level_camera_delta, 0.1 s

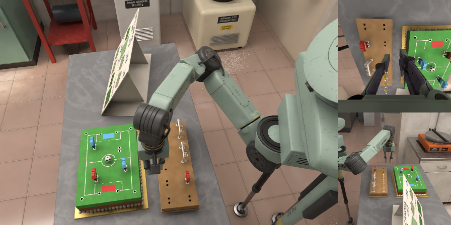R -49 748 371, -2 100 1, -99 -2 -12, 24. Base. Camera 907, 0 79 62, 100 0 0

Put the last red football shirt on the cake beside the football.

R563500501499501498500 B500500500
